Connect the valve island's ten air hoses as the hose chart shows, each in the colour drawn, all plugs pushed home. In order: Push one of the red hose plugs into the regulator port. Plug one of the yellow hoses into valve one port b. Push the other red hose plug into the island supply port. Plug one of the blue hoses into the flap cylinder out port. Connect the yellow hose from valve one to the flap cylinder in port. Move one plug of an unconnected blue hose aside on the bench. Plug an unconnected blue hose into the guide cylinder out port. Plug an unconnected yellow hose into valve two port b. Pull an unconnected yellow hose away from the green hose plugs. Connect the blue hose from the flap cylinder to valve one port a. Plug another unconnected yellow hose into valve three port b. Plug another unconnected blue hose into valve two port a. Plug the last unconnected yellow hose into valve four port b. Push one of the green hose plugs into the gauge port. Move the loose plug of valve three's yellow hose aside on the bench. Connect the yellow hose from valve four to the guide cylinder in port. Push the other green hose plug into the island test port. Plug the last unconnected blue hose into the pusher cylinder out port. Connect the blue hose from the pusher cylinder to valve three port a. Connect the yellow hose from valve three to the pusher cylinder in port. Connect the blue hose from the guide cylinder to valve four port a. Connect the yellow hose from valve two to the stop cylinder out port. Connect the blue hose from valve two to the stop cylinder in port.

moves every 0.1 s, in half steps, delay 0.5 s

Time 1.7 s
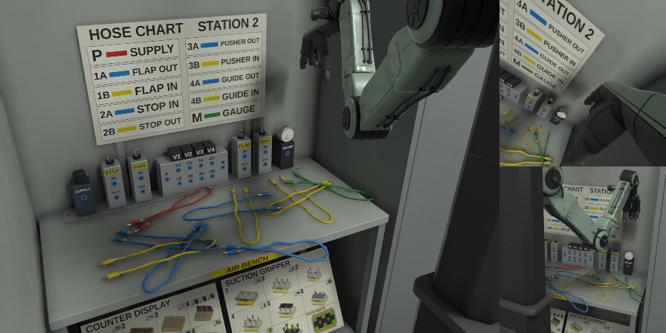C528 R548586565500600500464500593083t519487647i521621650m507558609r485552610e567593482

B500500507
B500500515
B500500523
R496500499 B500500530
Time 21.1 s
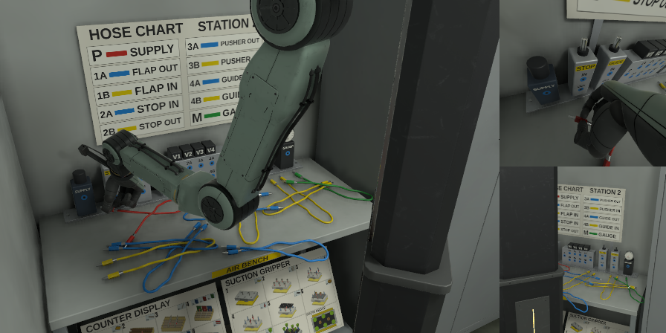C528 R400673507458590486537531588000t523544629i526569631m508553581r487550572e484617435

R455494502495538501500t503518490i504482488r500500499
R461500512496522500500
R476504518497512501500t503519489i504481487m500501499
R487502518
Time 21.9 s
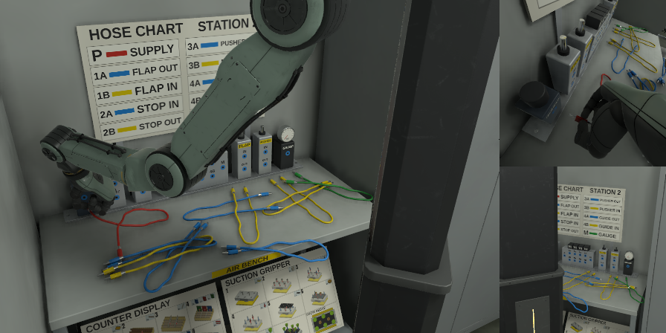C528 R385671506457590510585536539000t522544629i524569631m508553580r487550571e460602442

Rt502512494i502487492m500501497
hold
hold
hold
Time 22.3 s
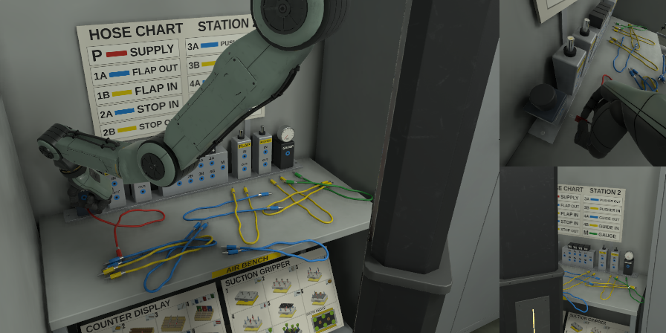C528 R384671509456589511585537537000t522544629i525569631m508553579r487550570e458599445

hold
hold
hold
hold
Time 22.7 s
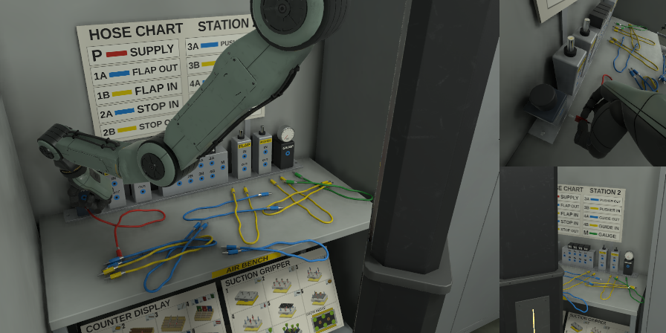C528 R384671509456589511585537537000t522544629i525569631m508554576r487551567e458600445

hold
hold
hold
hold
hold
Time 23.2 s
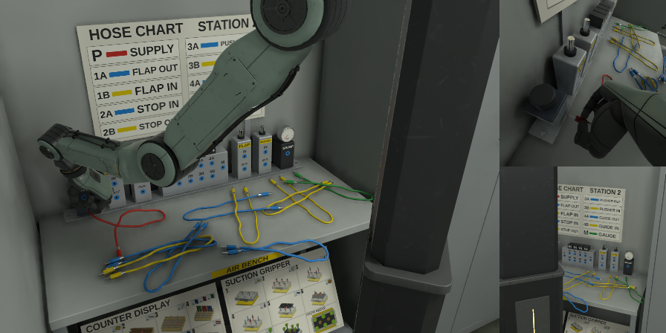C528 R384671509456589511585537537000t522544629i525569631m508554576r487551567e458600445

hold
hold
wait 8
R496498507500498500500
R494496515
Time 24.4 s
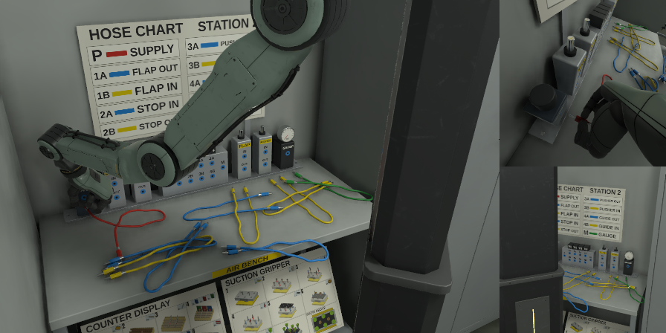C528 R384671509456589511585537537000t522544629i525569631m508554576r487551567e458600445

R493496517t503513493i503485491
R492496514t503512494i503486492
R493498512
R495498513
R491496516t502514493i499485490
R489494519t504516491i500483488
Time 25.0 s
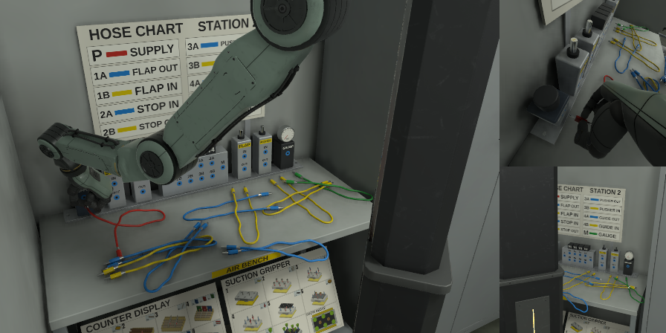C528 R383671511456589510585537538000t522544629i525569631m508554576r487551567e456598446

R485494522t506519489i498481486
R487496518t508522487i498480486
R489494519t511524486i503477483
R487492523t513526484i506475481
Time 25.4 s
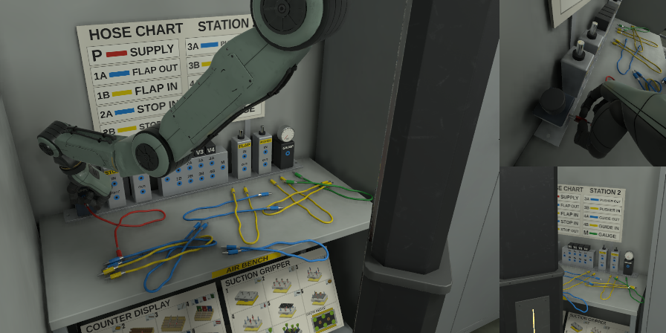C528 R382671513457590510585537538000t521544629i529568632m508554576r487551567e454595448

R483490525
R483490525t511524485i505475481
R487492523
R487490518
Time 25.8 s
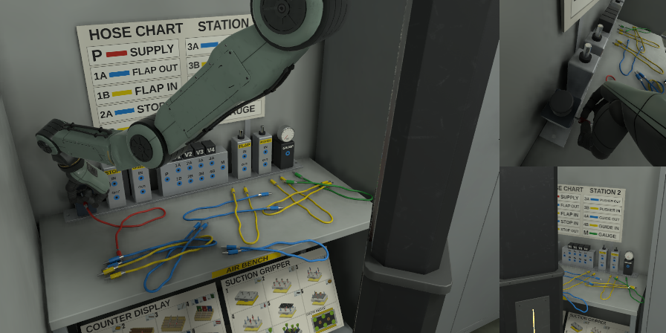C528 R380671516457590510585537538000t516545628i525568631m508554576r487551567e451591451

hold
Ri505478484
hold
R489492507
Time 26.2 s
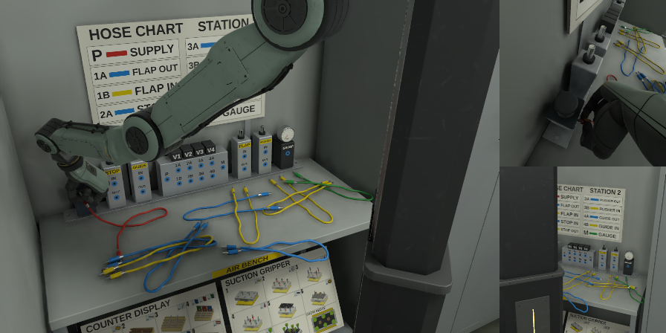C528 R379671518457589510585537538000t511547626i525566631m508554576r487551567e449588452

R488490505
R485488505
R484490507
R488494509
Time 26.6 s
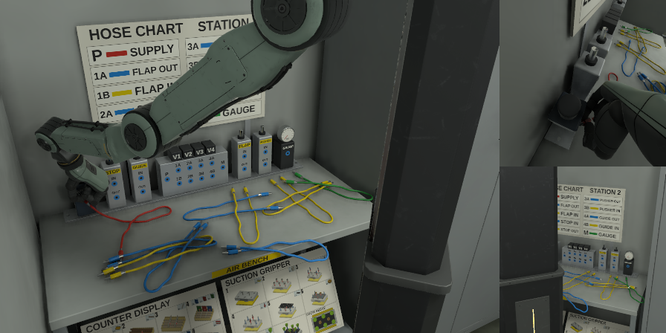C528 R379670518456589510585537538000t509548626i525565630m508554576r487551567e449588453

R494500515
R499502518
R502502520
R499498518
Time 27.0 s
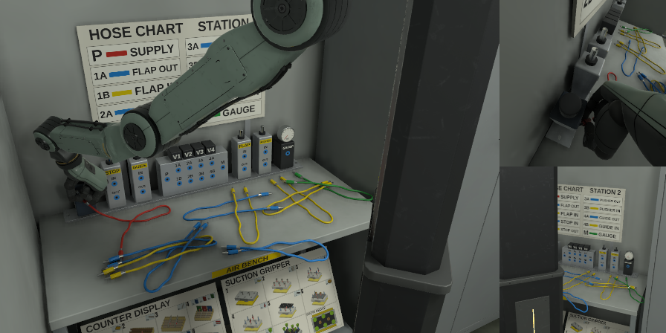C528 R377670518456589510585537538000t509548626i525565630m508554576r487551567e448586453

R495494518
hold
hold
hold
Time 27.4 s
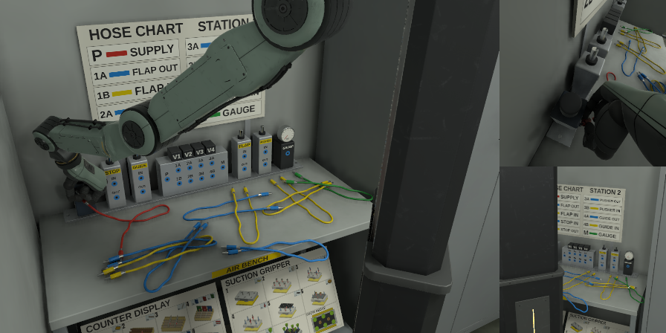C528 R378670518456589510585537538000t509547626i525564630m508554576r487551567e448587453

hold
R498496508
R501500498500498500500t513518491i504484489
R502500497t505506498i501494497
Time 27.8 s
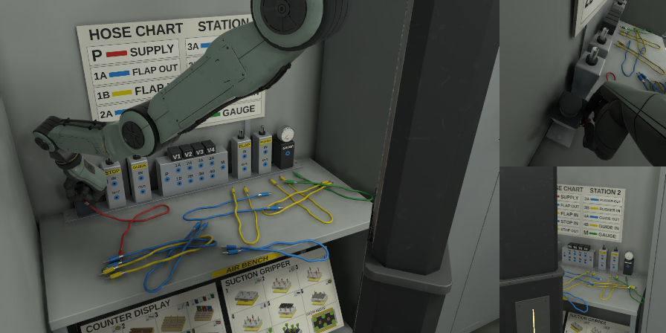C528 R378670518457590510585537538000t508547626i525564630m508554576r487551567e448587453

R502500497498500499500t500499500i500499500
Ri500501500
R499500497
Rt501500500i500501499
Rt501497500i500502499
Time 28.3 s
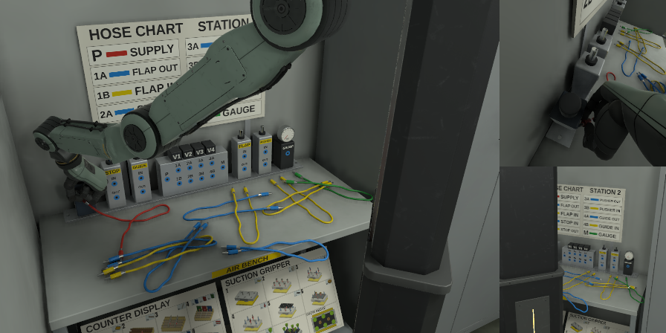C528 R378670518456589510585537539000t508547626i525564630m508554576r487551567e449588452

Rt506493501i499508499m500499504r500499504
Rt508493501i499509499m500498508r500497507
Rt510494501i499508500m500498509r500497508
R503500499t510498502i499502501m500500508r500499507
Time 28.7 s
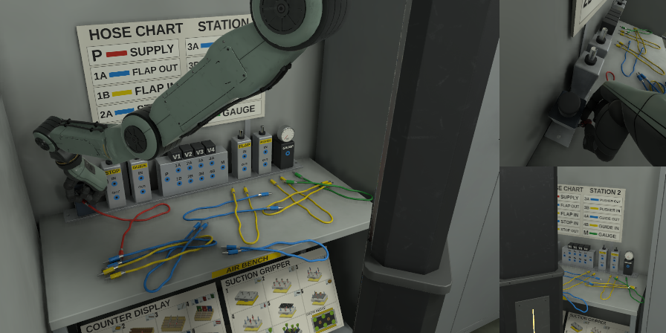C528 R378670517457590510585537538000t507545626i525566631m508554576r487551567e449588452

R507502492502502501500t506502501i500499501m500500506r500500505
R513502482503504502500
R517502470503504502500r500500502
R520504465503504502500i500499500
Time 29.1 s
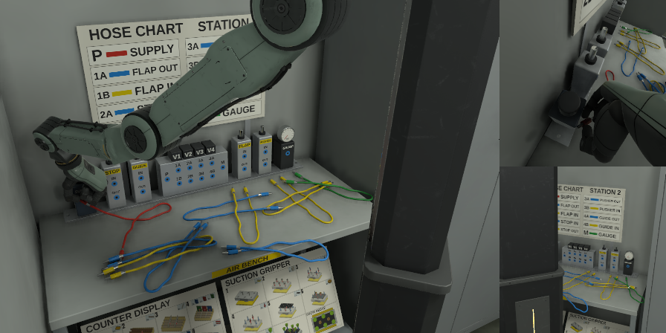C528 R378670517457590510585537538006t514538627i524574629m508552582r487549573e449588452

R516508472503504502500
R509510484
R503506495m500500501
hold
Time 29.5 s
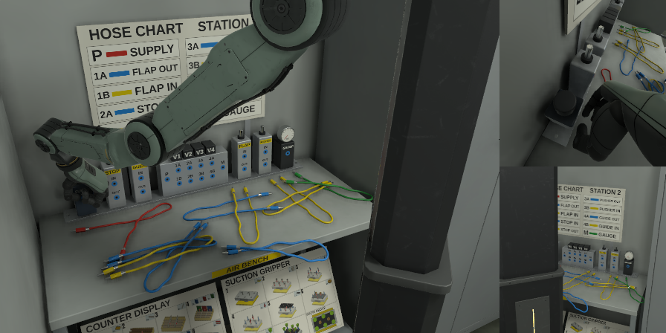C528 R380670515456589512585537537006t522539628i524575630m508552589r487548579e453595448

hold
hold
R509488492500498500500
R518474485501494498500
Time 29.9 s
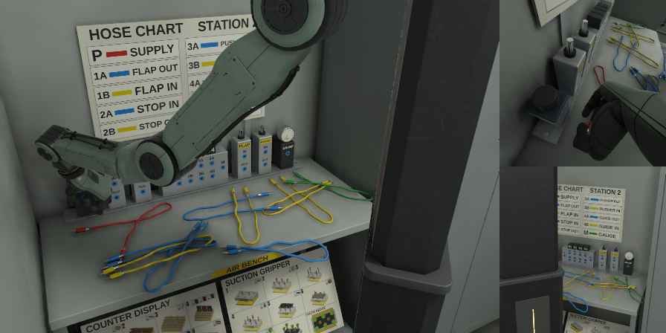C528 R383671510455588515586537536005t522539628i524574630m508552589r487548580e457599444

R528466475503486495500
R537462464505480491500
R547470453507472488500
R556482447510462487500
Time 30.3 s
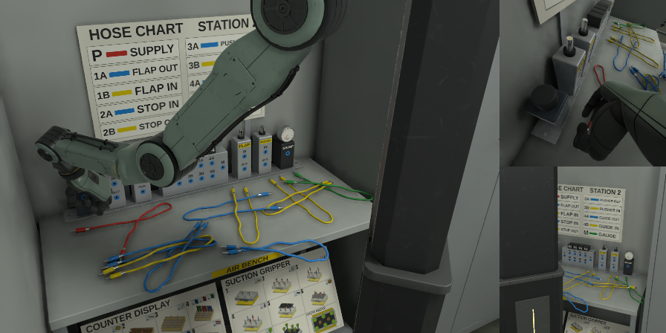C528 R383671509456588514585537536005t522539628i524574630m508552590r487548580e458601443

R562492443512458486500
R561500442512462486500
R551506451509472489500
R535508467506482494500
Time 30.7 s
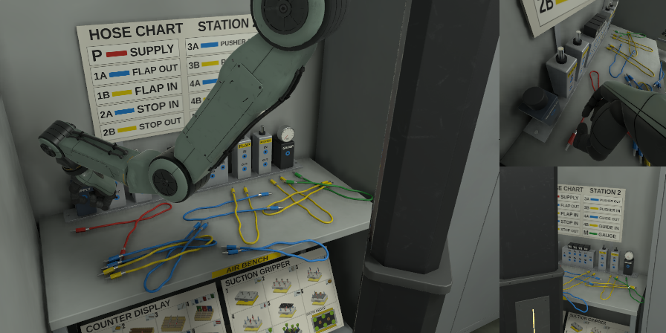C528 R390664503458590512582532547005t522539628i524574630m508552590r487548580e468609436

R520508481
hold
R501500498
hold
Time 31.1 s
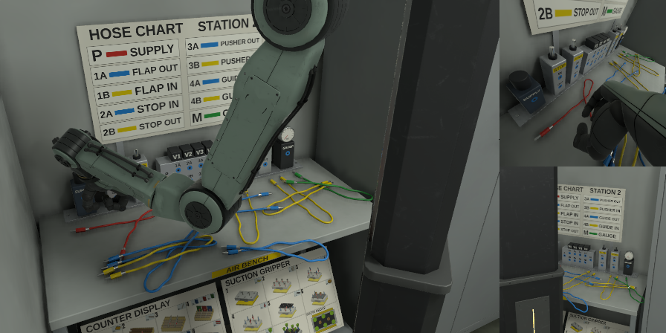C528 R403662490464593508568520571005t522539628i524574630m508552590r487548580e484619425

hold
R490506510501490498500
R476514521503480499500
R467520530505466499500
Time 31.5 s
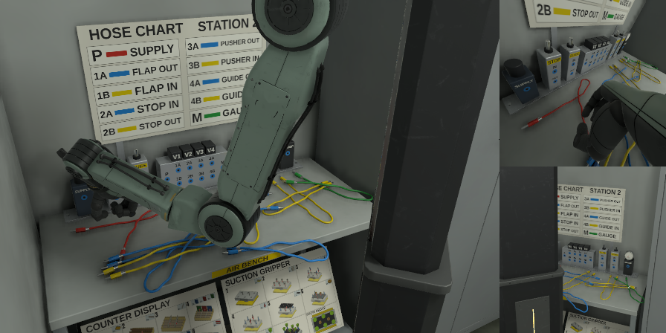C528 R407663487465593508564517575005t522539628i524574630m508552590r487548580e488620423

R464522535510452499500
R468520532511442501500
R472518528512438502500
R474516525513436505500
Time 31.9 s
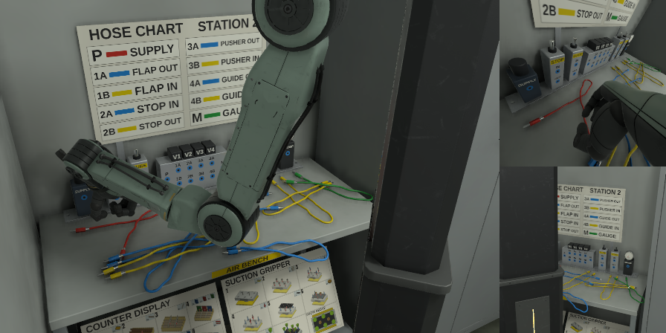C528 R405665489465594506558516580005t522539628i524574630m508552590r487548580e487620424

R473516526511438504500
R471518530510446506500
R465520533508454507500
R469518531506468506500
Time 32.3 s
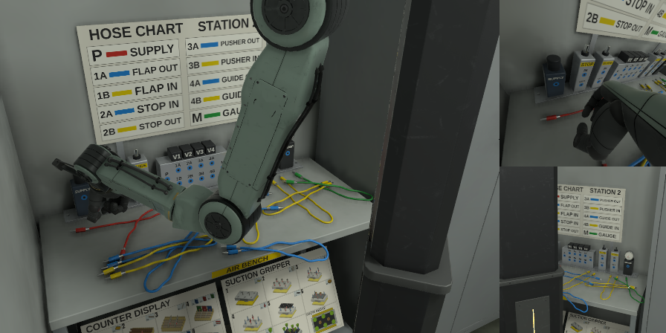C528 R397669496465594498521509597005t522539628i524574630m508552590r487548580e490620425

R477512524504482505500
R489508512
hold
R500498500502500501500
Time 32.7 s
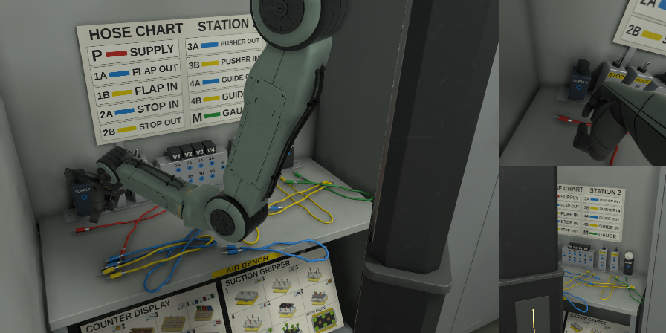C528 R390674502465593490479503598005t522539628i524574630m508552590r487548580e491620429

hold
R500502500
R492510498
R485520494499500502500
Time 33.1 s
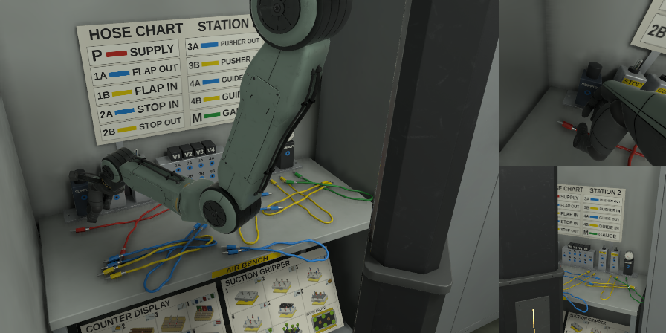C528 R387675505465593488471501596005t522539628i524574630m508552590r487548580e489619432

R477528492
R471536490500502504500
R476534493
R489528496
